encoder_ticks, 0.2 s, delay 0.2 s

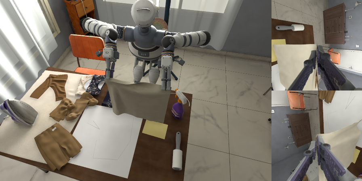R joints 154 25 78 87 -98 -65 -22, 588 -68 371, 81 14 -57, -58 8 -81, 2. L joints 157 40 73 90 -103 -74 -40, 590 243 376, 81 14 -57, 59 -8 81, 2. Torso joints 380. Camera 1167 271 1064, -59 -19 -78, -27 96 -3
3797,2331,2934,3034,934,1311,1799,2,3838,2508,2879,3076,875,1208,1591,2,380

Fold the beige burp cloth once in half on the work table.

3797,2331,2934,3034,935,1311,1798,0,3838,2508,2879,3076,875,1208,1590,0,380
